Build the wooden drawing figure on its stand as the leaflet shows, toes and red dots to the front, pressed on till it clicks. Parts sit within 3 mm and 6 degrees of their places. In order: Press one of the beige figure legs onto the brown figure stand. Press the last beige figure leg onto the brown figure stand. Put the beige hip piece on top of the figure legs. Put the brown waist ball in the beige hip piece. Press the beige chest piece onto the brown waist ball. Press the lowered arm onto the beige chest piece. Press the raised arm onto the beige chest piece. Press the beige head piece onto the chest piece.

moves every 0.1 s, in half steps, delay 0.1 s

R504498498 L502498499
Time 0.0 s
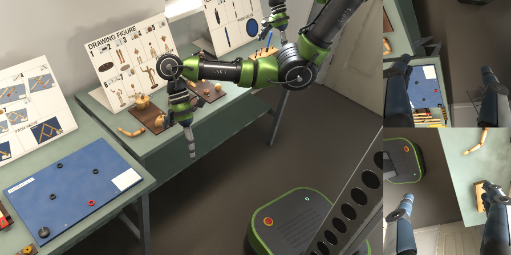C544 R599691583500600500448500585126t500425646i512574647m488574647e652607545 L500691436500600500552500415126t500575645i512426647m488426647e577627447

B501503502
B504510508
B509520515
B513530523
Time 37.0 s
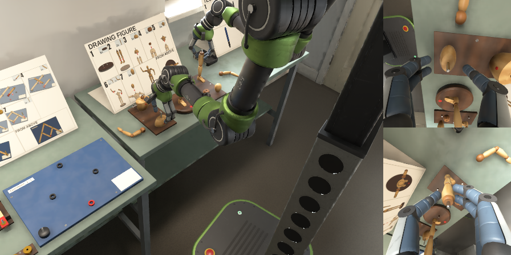C544 R522709584500600500600500496019t500482646i512518647m488518647e591653514 L482729505501600500432501573058t500538645i512463647m488463647e534656417

Rt500504499i500497499m500496499
Rt500511496i500493497m500491497
R501488497t500517493i500490496m500487495
R500466496t500513495i500492497m500490496
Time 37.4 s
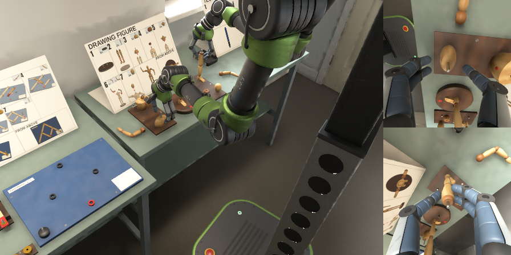C544 R522709584500600500600500496017t500483645i512516646m488517647e591653514 L482729505501600500432501573058t500538645i512463647m488463647e534656417

R494450479t500513495i500490497m500488496
R483444448i500490496
R473452415t500513495
R462462389i500489496
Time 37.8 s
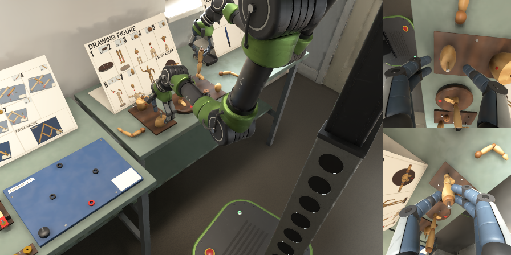C544 R520703580500600500600500496016t500483645i512516646m488517647e591653512 L482729505501600500432501573058t500538645i512463647m488463647e534656417

R456472374499500498500t500514494m500487495
R453478367
R453482367
R454486366499500498500
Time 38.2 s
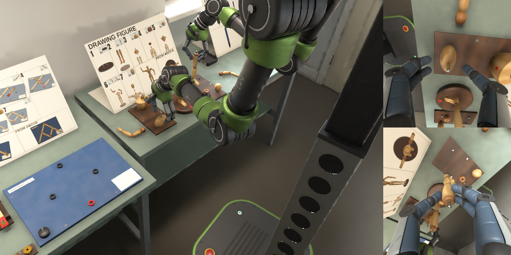C544 R513698561501600500600499496015t500484645i512516646m488517647e593655504 L482729505501600500432501573058t500538645i512463647m488463647e534656417

R462500385
R472520413
R484530447
R493524472
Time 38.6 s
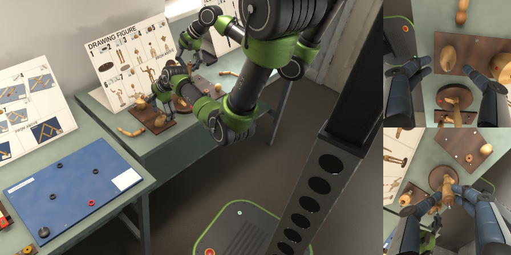C544 R507699544502600500600498496015t500484645i512516646m488517647e596657498 L482729505501600500432501573058t500538645i512463647m488463647e534656417

R497512490500500500500
hold
hold
hold
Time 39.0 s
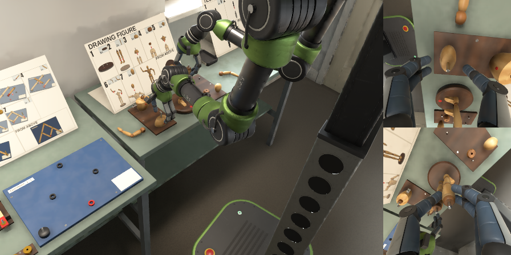C544 R506701542502600500600498496015t500484645i512516646m488517647e596657497 L482729505501600500432501573058t500538645i512463647m488463647e534656417

R502504499499504498500
R502510499496508497500
R501514497
R501514497
hold
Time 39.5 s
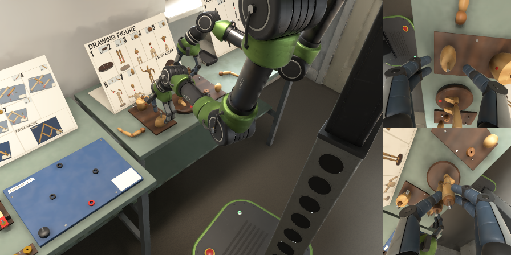C544 R506703542503600498600497493015t500484645i512516646m488517647e596657497 L482729505501600500432501573058t500538645i512463647m488463647e534656417

hold
hold
hold
R500504500 L499514498
R500510500 L496528497501500502500
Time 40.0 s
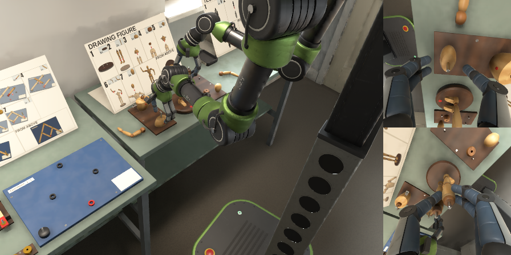C544 R506704542503600498600497493015t500484645i512516646m488517647e596657497 L482729505501600500432501573058t500538645i512463647m488463647e534656417

R500514500 L496540497
R502514499 L498542496t500496500i500504500m500504500
L499532498t500495500i500505500m500505500
Rt500514495i500488496m500486495 L500520500i500505500m500505500
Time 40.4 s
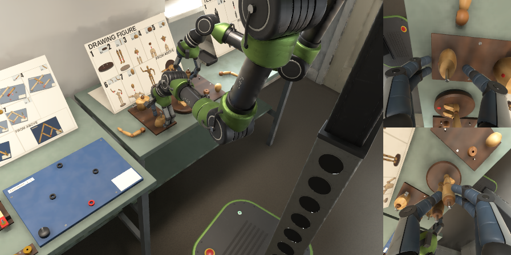C544 R506706542503600498600497493015t500484645i512516646m488517647e596657497 L482735505500600500432500573055t500537645i512464647m488464647e533656419

R501500497t500515494i500487495m500484494 L500510500t500495500i500505500m500505500
R502496499t500516494i500486495 Lt500496500i500505500m500505500
Lt500495500i500505500m500505500
Lt500496500i500505500m500505500
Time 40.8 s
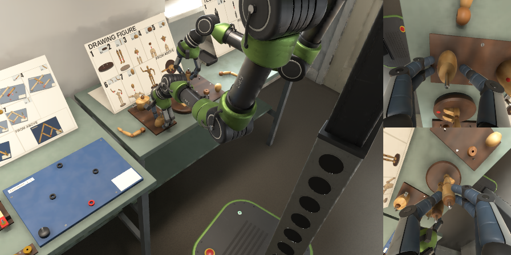C544 R506706542503600498600497493015t500484645i512516646m488517647e596657497 L482737505500600500432500573044t500531645i512470647m488470647e532655419

R501496497 Lt500496500i500505500m500505500
Lt500496500i500505500m500505500
Lt500496500i500505500m500505500
Lt500499500i500505500m500505500
Lt500497499i500503499m500503499
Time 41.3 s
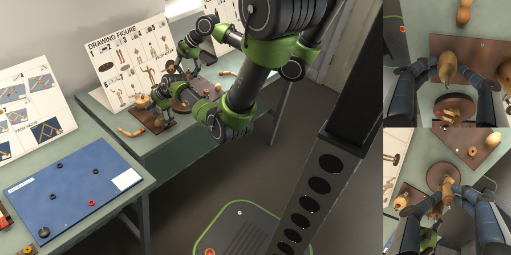C544 R506706542503600498600497493015t500484645i512516646m488517647e596657497 L482737505500600500432500573033t500526645i512476647m488476647e533655419

Lt500489497i500508497m500508497
Rt500508497i500493498m500492497 L502488499t500482494i500512496m500512496
R502498499t500499500i500499500m500499500 L502466499t500482494i500513496m500513496
R502500499t500498500i500501500m500501500 L504442507t500482494i500514496m500514496
Rt500497500i500503500m500503500 L506418521
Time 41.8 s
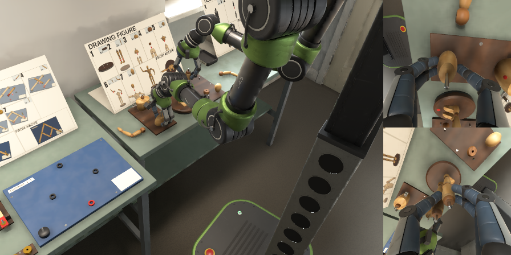C544 R506706542503600498600497493018t500482645i512517647m488518647e596657497 L482735505500600500432500573030t500525645i512477646m488477646e533656419

R501488497t500497500i500504500m500504500 L512404541
R500466500t500493500i500508500m500507500 L517394559
R504440503500496500500 L520390571
R512422505500492500500 L523388576
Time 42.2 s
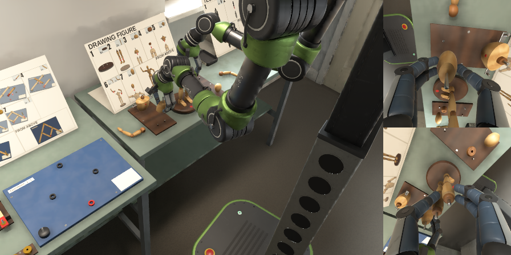C544 R506703542503600498600497493028t500477645i512522647m488523647e596657497 L483720512500600500432500573030t500525645i512477646m488477647e533655420

R524426512500482500500t500498500m500502499 L525388579
R540448522500470500500 L527388579
R551474530500460500500t500499501 L531388578
R558492535500454500500t500499500 L540392578
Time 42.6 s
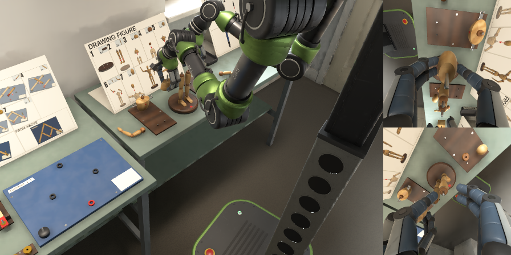C544 R510693544503600499600497504034t500474645i512525647m488526646e596656498 L487702524500600500432500573030t500525645i512477646m488477647e531653430

R556502534499450503500 L557408572
R552512532499450503500 L580434560
R545522527498450501500t500499500i500501500 L584472542
R538532521500452500500 L569510525
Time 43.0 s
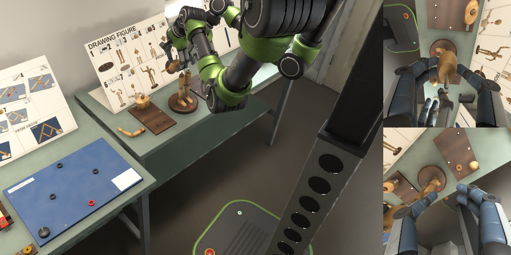C544 R518693550502600499596498527035t500473645i512525647m488526646e597657499 L494690535500600500432500573030t500525645i512477646m488477647e531649440

R531538518500452500500 L544528511
R528546515501452502500 L521524503
R522552513501450502500
R521556510499450503500 L504504498
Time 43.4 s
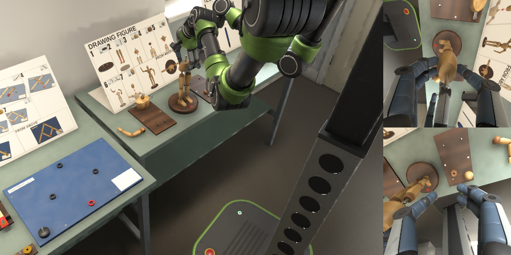C544 R524700554502600500584499554036t500473645i512526647m488526646e597656501 L503692538500600500432500573030t500525645i512477646m488477647e533648442

R518560509498450501500
R516564505498452501500
R514566506500452500500
R513568504501452502500
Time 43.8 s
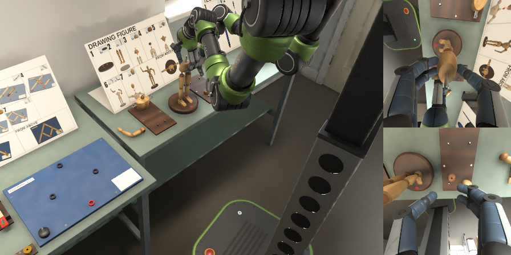C544 R526709555501600500569500573036t500473645i512526647m488526646e596656504 L504692539500600500432500573030t500525645i512477646m488477647e534648442

R512570505501452502500
R512570505501452502500
R512572505500454500500
R511570503500462500500
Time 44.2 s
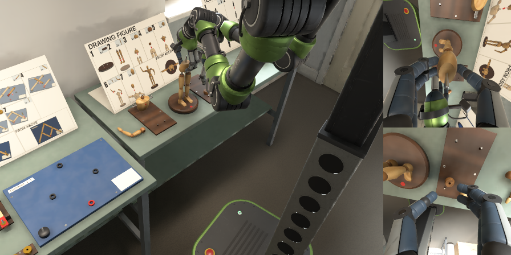C544 R529722557500600500544500590036t500473645i512526647m488526646e593655507 L504692539500600500432500573030t500525645i512477646m488477647e534648442

R507556501500472500500
R504534498
hold
hold
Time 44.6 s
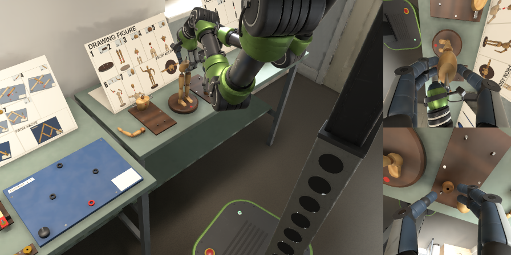C544 R530730557500600500531500595036t500473645i512526647m488526646e590654510 L504692539500600500432500573030t500525645i512477646m488477647e534648442

hold
hold
L499502498499498498500
L499508498
L499510498
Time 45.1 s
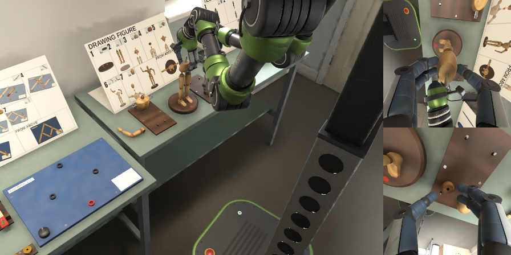C544 R530730557500600500530500595036t500473645i512526647m488526646e590654511 L504692539500600500432500573030t500525645i512477646m488477647e534648442

L501512497
hold
L501504497
hold
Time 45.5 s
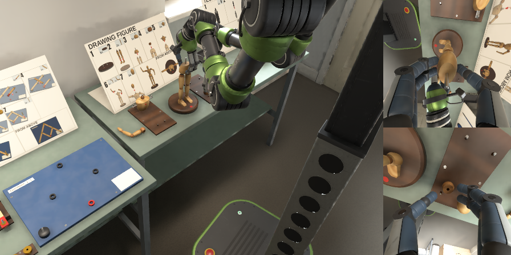C544 R530730557500600500530500595036t500473645i512526647m488526646e590654511 L504694539501600499431501573030t500525645i512477646m488477647e533648442

hold
hold
R500512500 L501502497
R500526500 L501508497
R500538500501498502500 L501512497
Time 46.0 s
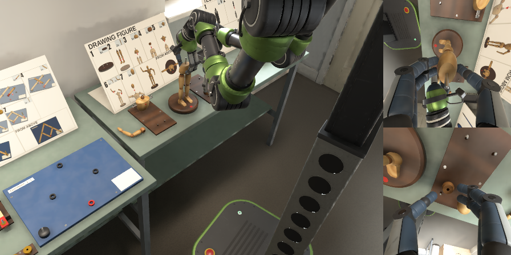C544 R530731557500600500530500595036t500473645i512526647m488526646e590654511 L504695539501600499431501573030t500525645i512477646m488477647e533648442

R499538498t500504500i500495500m500496500 L501514497
R501530497t500505500i500494500
R501518497m500496500
Rt500505500i500494499m500496500 L500502496
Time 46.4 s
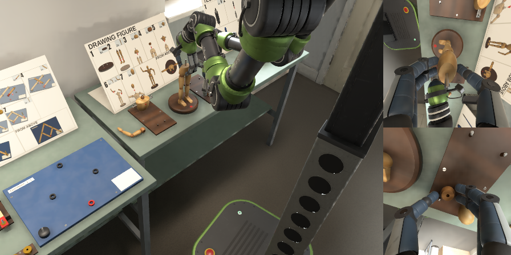C544 R529737557500600500529500596031t500475645i512523647m488523646e589653512 L504697539501600499431501573030t500524645i512477646m488477647e534648442

Rt500505500i500494499m500496500
Ri500495500m500496500
Rt500499500i500501500m500496500
Rt500501500i500499500m500499500
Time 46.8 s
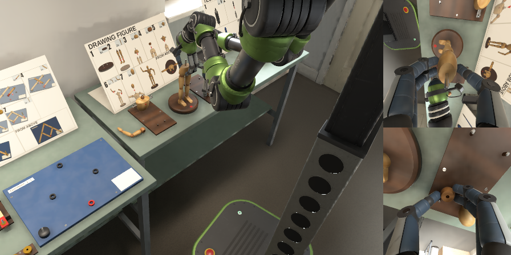C544 R530738557499600500529500596022t500479646i512518647m488519647e588653512 L504697539501600500431501573030t500524645i512477646m488477647e533648442

Rt500508497i500494498m500496498
Rt500515494i500489496m500491496
hold
Rm500490497
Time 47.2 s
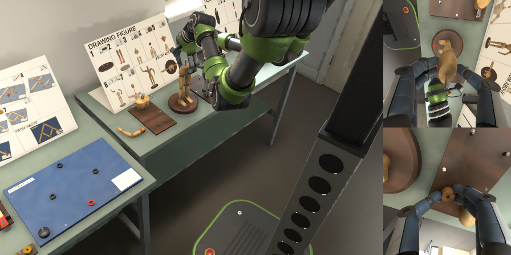C544 R530738557500600500529500596020t500481644i512518646m488519646e588653512 L504697539501600500431501573030t500524645i512477646m488477647e533648442

Rt500512496i500489496
Rt500513496m500489497 L501500497t500492498i500507498m500508498
L501496497t500499500i500501500m500501500
R501488497m500489496 L501494497t500501500i500499500m500498500
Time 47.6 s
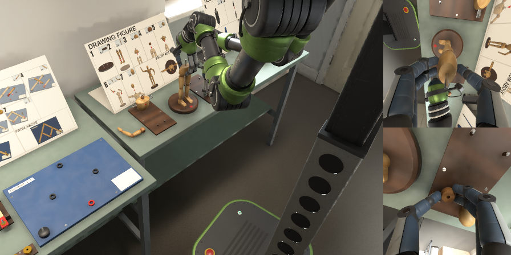C544 R530738557500600500529500596019t500482644i512517646m488519646e588653512 L504697539501600500431501573031t500525645i512477647m488477647e533648442

R501468497t500514495i500488496m500488496 Lt500502500i500497500m500497500
R495442491500504500500 L500482496t500503500i500496500m500496500
R487416480500510500500 L500458496t500507500i500492500m500493500
R478398462500518500500t500515494 L487450488t500507500i500492500m500493500
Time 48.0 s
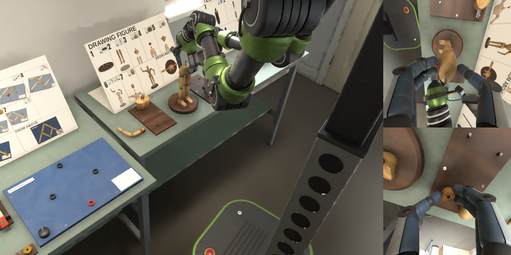C544 R529733557500600500530500595019t500482645i512517646m488519646e590653511 L504695539501600499431501573038t500528645i512473647m488473647e534648442

R471388447501524497500t500516494i500487495m500486495 L464462473
R465384439501528497500 L437494456t500504501i500496500m500495500
R460382435499530498500 L415532442
R458380436500530500500 L403560437t500504500i500496500m500496500
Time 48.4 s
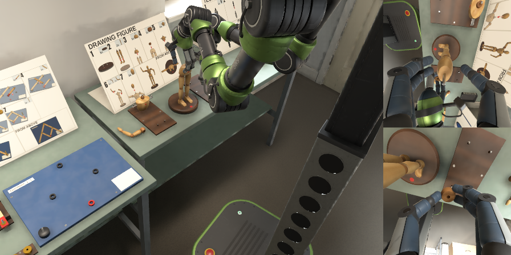C544 R525716550501600501542499591019t500482645i512517646m488518646e593655505 L498691535501600500431501573052t500535645i512466647m488466647e532649440

R457380437500532500500 L396574436i500497500
R455380442500532500500 L392580443501502502500t500503500i500496500m500497500
R450380449500532500500 L387582454t500502500i500498500
R442382465500532500500 L386584475
